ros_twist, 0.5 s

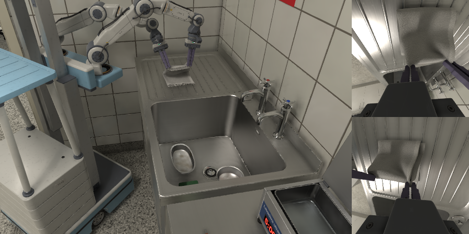R 635 -531 1008, -22 1 -98, 69 -70 -16, 5. L 549 -439 1003, -21 -58 -78, 80 -57 21, 4. Camera -614 -1267 1690, 67 45 -59, 56 -83 1

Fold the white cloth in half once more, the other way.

right_twist: {linear: {x: 0.014, y: 0.014, z: 0.003}, angular: {x: -0.02, y: 0.02, z: 0.00}}
right_gripper: {position: 0.000}
left_twist: {linear: {x: 0.014, y: 0.014, z: 0.003}, angular: {x: 0.01, y: 0.00, z: 0.00}}
left_gripper: {position: 0.000}
